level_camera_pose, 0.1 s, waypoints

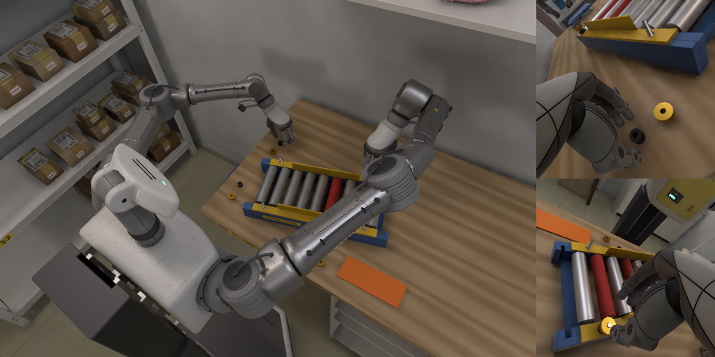R 229 947 711, 0 100 0, -83 0 -55, 36, tips 14 24 134, 25 77 135, 7 76 135, -11 43 71. L -84 1075 967, 0 100 0, -74 0 67, 39, tips 14 -23 134, 26 -77 135, 7 -78 136, -11 -43 71. Base. Camera 1103, -10 80 59, 99 12 0
R557737428500600500417500445036t500500500i500500500m500500500r500500500 L479769492500600500426500567039t500500500i500500500m500500500r500500500 B500500500

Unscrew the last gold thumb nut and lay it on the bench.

R557737428500600499417499445035t500499500m500499500r500500499 L479766492
